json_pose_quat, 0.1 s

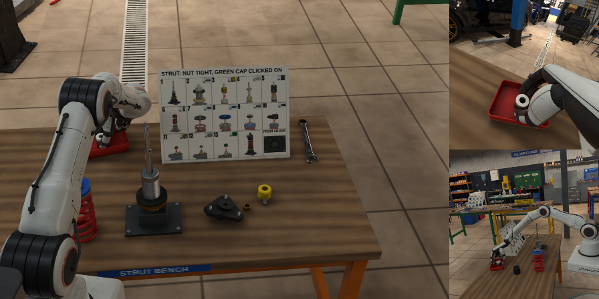R 832 154 736, -9 35 -93, 95 31 2, 47, tips 21 32 176, 33 101 178, 9 100 178, -14 57 93, -31 56 84. Base. Camera -550 -407 1861, 77 9 -63, 13 -99 2
{"arm": {"position": [0.832, 0.154, 0.736], "rotation": [0.142, -0.576, -0.796, -0.116], "gripper": 0.047, "thumb": [0.021, 0.032, 0.176], "index": [0.033, 0.101, 0.178], "middle": [0.009, 0.100, 0.178], "ring": [-0.014, 0.057, 0.093], "little": [-0.031, 0.056, 0.084]}, "base": [0.000, 0.000, 0.000]}

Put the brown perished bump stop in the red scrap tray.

{"arm": {"position": [0.831, 0.156, 0.742], "rotation": [0.099, -0.545, -0.829, -0.081], "gripper": 0.048, "thumb": [0.022, 0.031, 0.176], "ring": [-0.014, 0.057, 0.094], "little": [-0.030, 0.056, 0.084]}}
